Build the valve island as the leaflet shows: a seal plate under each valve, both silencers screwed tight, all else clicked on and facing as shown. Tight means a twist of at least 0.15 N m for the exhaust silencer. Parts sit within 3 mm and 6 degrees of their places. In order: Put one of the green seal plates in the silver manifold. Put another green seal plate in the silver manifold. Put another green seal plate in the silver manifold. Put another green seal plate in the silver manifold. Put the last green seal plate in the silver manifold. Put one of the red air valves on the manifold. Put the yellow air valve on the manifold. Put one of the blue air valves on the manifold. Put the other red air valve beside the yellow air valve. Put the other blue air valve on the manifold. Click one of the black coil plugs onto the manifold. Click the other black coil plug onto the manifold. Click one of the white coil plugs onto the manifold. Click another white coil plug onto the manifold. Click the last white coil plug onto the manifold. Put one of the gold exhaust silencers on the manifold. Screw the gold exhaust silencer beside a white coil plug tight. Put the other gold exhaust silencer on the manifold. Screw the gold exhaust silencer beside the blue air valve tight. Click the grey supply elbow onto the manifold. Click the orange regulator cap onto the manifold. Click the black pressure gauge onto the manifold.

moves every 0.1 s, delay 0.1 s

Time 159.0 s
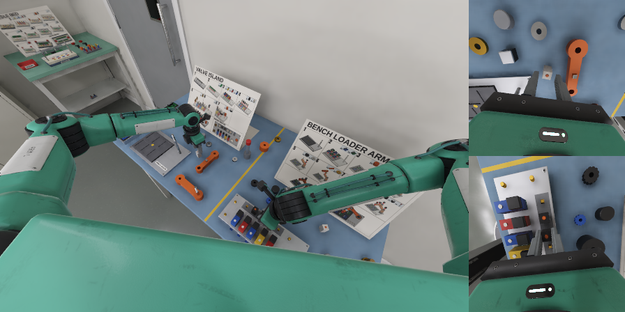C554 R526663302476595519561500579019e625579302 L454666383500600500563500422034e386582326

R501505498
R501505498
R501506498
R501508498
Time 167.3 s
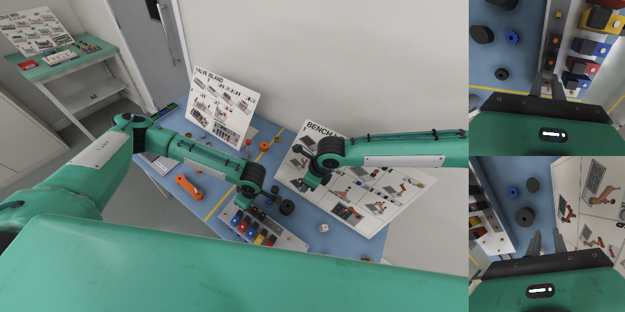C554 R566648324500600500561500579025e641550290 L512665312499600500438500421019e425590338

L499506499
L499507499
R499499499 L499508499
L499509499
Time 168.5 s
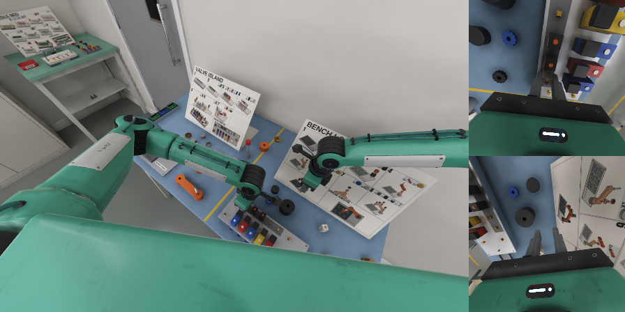C554 R566648323500600500562500579025e641550289 L512667312500600500438500421019e425592337

L499498498
hold
hold
L499499499
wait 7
L499499499500500500515
L499499499500500500506
hold
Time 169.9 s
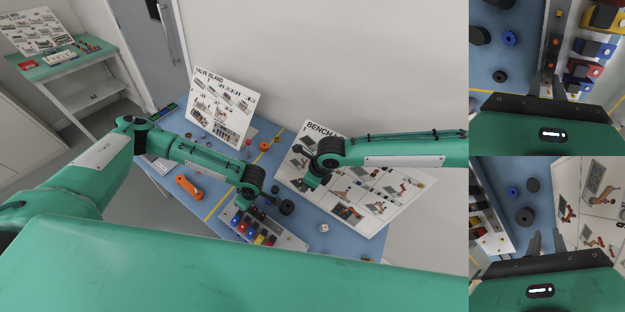C554 R566648323500600500562500579025e641550289 L512667312500600500438500421033e425592337

hold
L499498499
hold
L499496499
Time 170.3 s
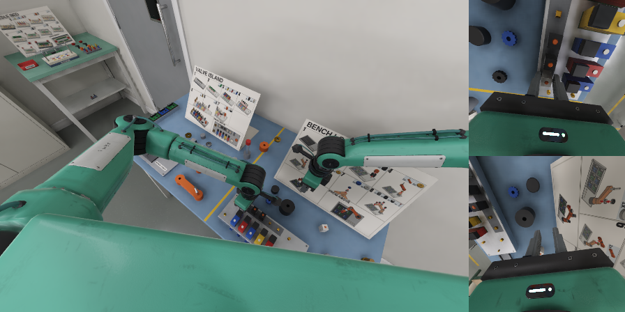C554 R566648323500600500562500579025e641550289 L512666312500600500438500421025e425591338

L499486500
L498475501
L490468502
L480466504
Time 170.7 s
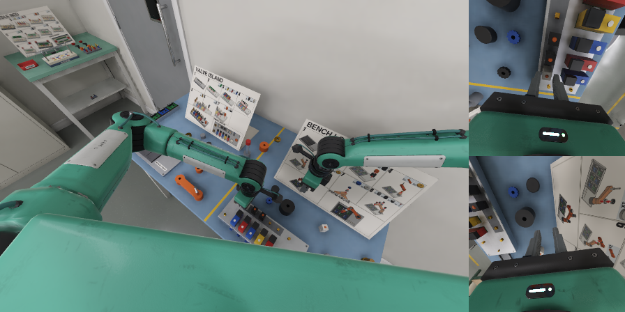C554 R566648323500600500562500579025e641550289 L510657313500600500438500421025e423587339

L472471505
L470481506
L476495504
L485507502
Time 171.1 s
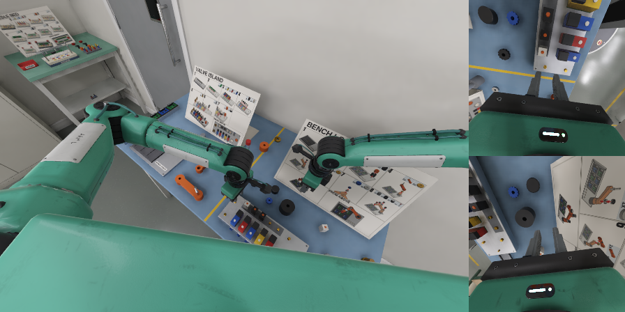C554 R566648323500600500561500579025e641550290 L500649316500600500438500421025e411581338

L494512500
L498509500
L499504499
L499501499
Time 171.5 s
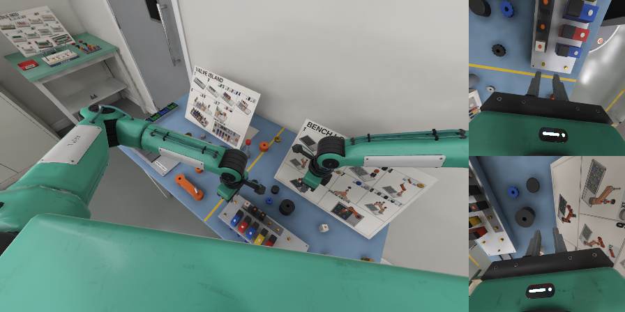C554 R566648323500600500562500579025e641550289 L498653316500600500438500421025e409582337

hold
hold
hold
B500503495
B501509487
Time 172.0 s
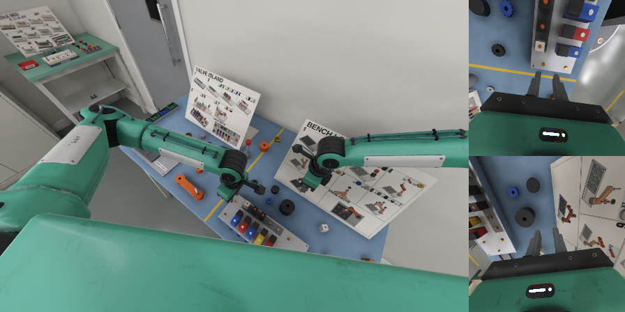C554 R566648323500600500561500579025e641550290 L498653316499600500438500421025e409582337

B501516479
B502522471
B502528463
B503533455
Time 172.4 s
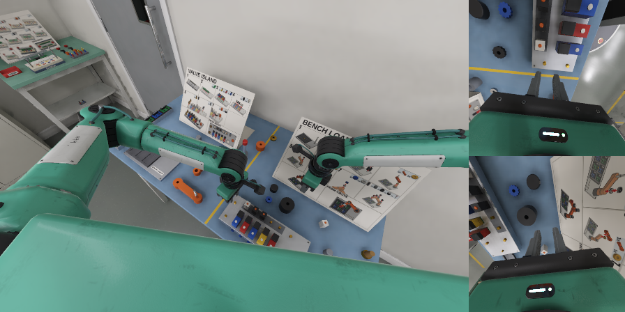C554 R566648324500600500562500579025e640550290 L498653316500600500438500421025e409582337

B503538448
B505542441
B505547436
B506551431
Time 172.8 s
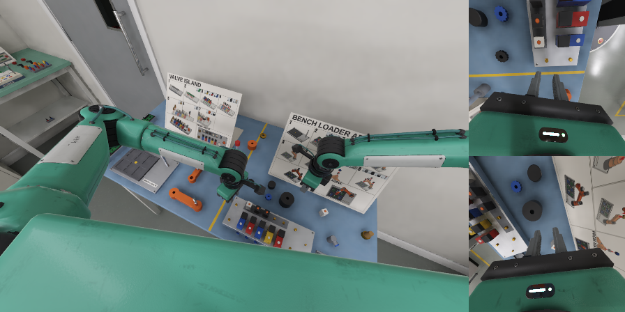C553 R566648324500600500561500579025e640550290 L498653316499600500438500421025e409582337

B506554426
B507557422
B507559419
B508560417
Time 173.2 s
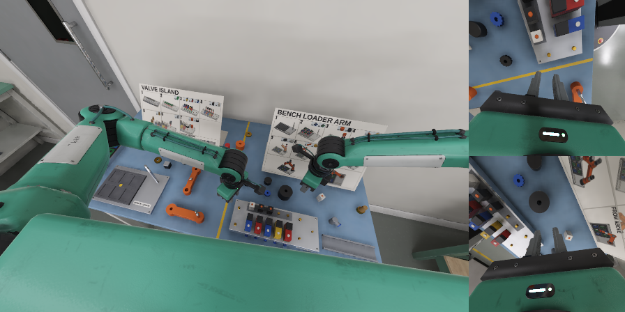C553 R566648324500600500561500579025e641550290 L498653316500600500438500421025e409582338

B508561416
B508561416
B508561417
B507559418
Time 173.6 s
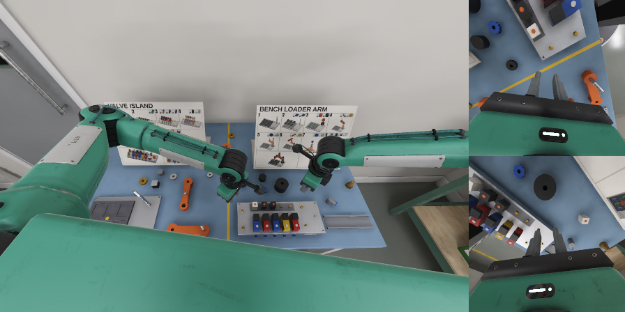C553 R566648324500600500562500579025e641550290 L498653316500600500438500421025e409582337

B507558420
B507555424
B506552428
B505549433
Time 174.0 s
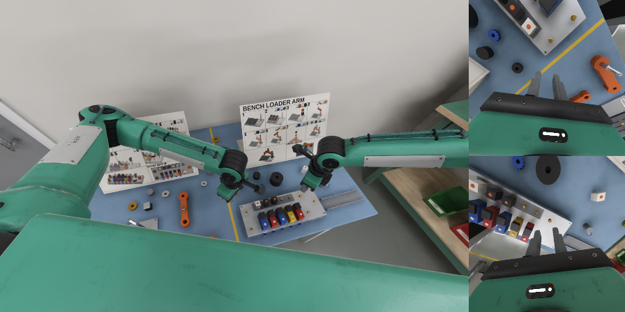C554 R566648324500600500562500579025e641550290 L498653316500600500438500421025e410582337

B505545439
B504540445
B503535451
B503530459
